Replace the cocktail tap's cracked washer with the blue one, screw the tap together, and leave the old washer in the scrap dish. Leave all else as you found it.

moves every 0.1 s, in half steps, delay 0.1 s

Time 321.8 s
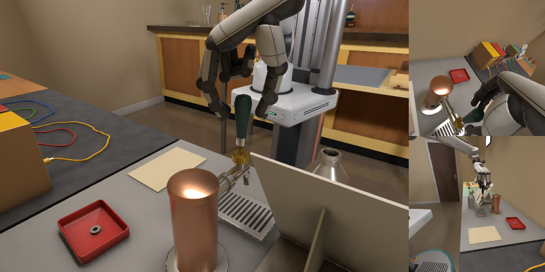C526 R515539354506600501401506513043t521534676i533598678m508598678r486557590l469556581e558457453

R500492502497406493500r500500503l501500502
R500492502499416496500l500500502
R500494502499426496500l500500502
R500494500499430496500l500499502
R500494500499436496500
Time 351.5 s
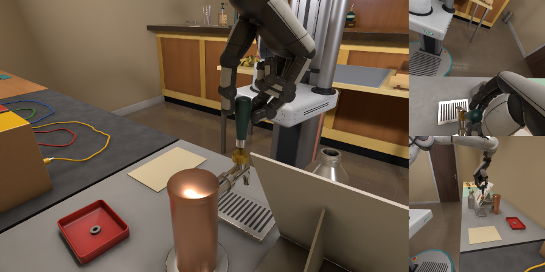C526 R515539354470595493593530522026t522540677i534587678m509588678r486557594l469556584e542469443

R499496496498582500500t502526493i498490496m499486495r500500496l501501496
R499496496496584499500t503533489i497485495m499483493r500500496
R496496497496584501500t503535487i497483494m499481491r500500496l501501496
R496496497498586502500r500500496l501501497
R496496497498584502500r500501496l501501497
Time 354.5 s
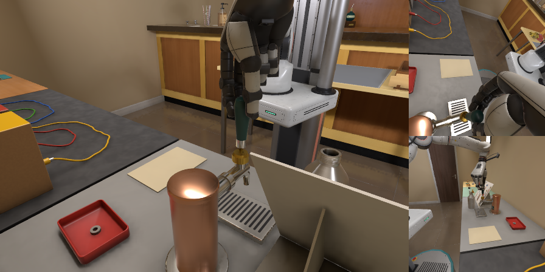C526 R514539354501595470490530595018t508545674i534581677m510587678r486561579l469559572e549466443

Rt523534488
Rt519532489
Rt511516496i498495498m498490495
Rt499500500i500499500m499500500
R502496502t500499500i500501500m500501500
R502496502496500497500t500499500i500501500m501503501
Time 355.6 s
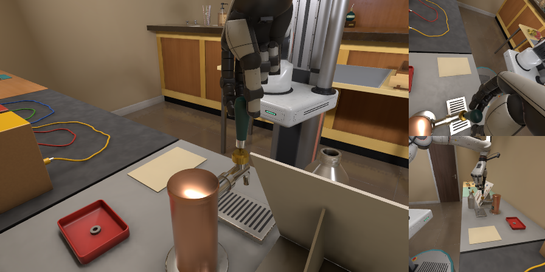C526 R515538354503595470492531595030t510539675i535588677m510593678r486560580l469559573e548467443

R501416504500484500500t506484501i498519500m499516500r500499504l501498508
R520404512500474500500t504483501i498516501m499517501r500500503l501499506
R546406526500468500500t502482501i500515501m500517501
R564422534500468502500t501486500i500513500m500514500r500500503
R568446537500472502500t501492500i500508500r500500503l500500501
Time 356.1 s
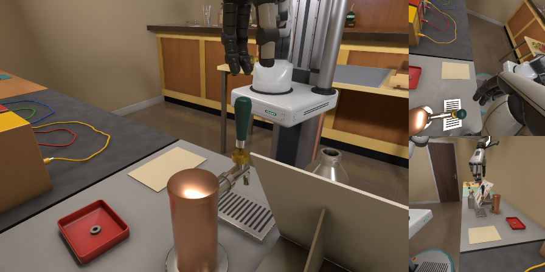C526 R520517357509595470475531592084t520514677i533619678m509619678r486557589l470556583e551463447

R557474530502478500500r500500503l500500501
R537498520502488498500r500500503
R520508510502494498500
R507504506
hold
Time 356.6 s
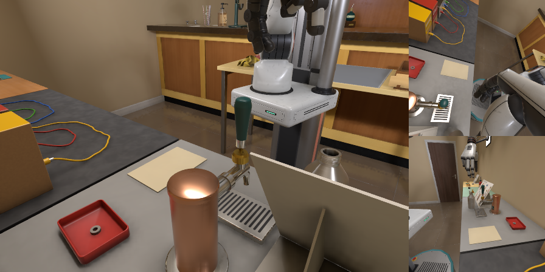C526 R532510363513595472460531586100t521505677i533627678m509627678r486557593l469556584e557455456

hold
hold
hold
hold
hold
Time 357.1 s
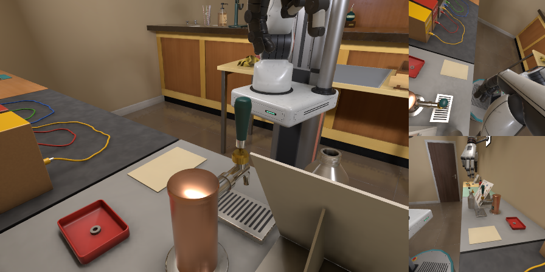C526 R533511363513595472460531586100t521505677i533627678m509627678r486557594l469556584e557455456

hold
hold
hold
hold
hold
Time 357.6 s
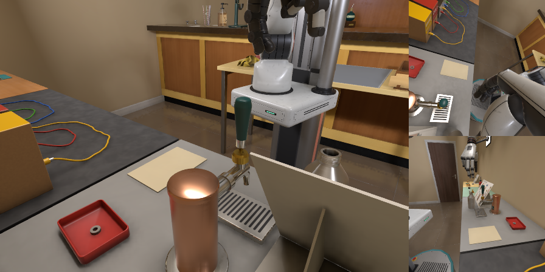C526 R533511363513595472460531586100t521505677i533627678m509627678r486557594l469556584e557455456

done
